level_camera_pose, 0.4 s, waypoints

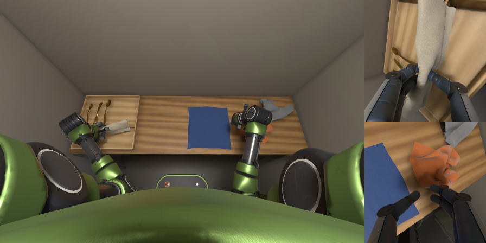R 327 792 328, 38 92 13, 88 -31 -35, 18, tips 0 -19 145, 12 17 147, -12 17 147. L -442 820 319, -5 84 54, 24 54 -81, 0, tips 0 7 143, 12 -8 146, -12 -6 147. Base. Head 0 66. Camera 916, 0 91 41, 100 0 0
R582698332538592513588469465018t500500500i500500500m500500500 L389705330495584554524554419000t500500500i500500500m500500500 B500500500 E500500

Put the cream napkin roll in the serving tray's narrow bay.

L384705328501584554515554417000t500484492i500514493m500518491
